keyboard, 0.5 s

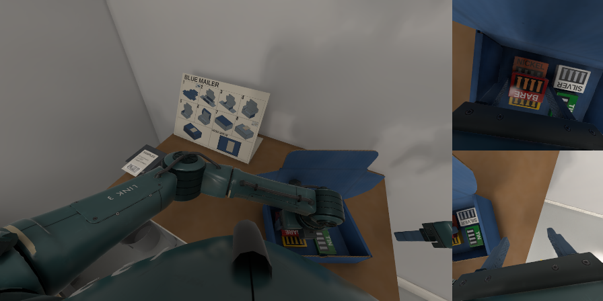R 482 454 142, 0 96 27, 100 0 0, 78. L 203 537 198, -1 98 17, 100 1 -1, 78. Base. Camera 574, 0 71 70, 100 0 0

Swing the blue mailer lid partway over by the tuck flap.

R> a37 r15 w6 k1 q5 l1 x39 L> a62 r72 s9 i2 x44
